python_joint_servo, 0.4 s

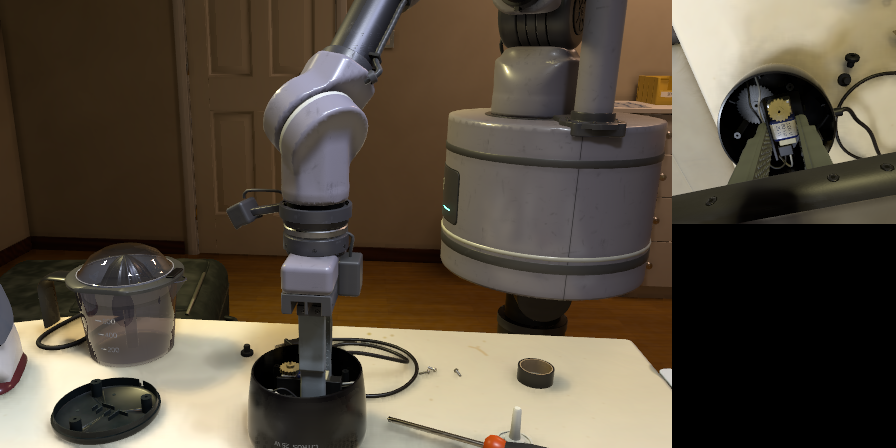R joints -58 70 68 -13 49 -133, 336 483 800, 0 0 -100, -5 -100 0, 29. Torso joints 188. Camera 267 1045 1127, 8 -96 -27, -100 -9 1
arm.servo_j([-1.006, 1.229, 1.182, -0.222, 0.854, -2.314])
arm.gripper.move(0.029)
torso.move(0.188)

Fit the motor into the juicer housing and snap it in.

arm.servo_j([-1.004, 1.211, 1.195, -0.225, 0.868, -2.323])
arm.gripper.move(0.000)
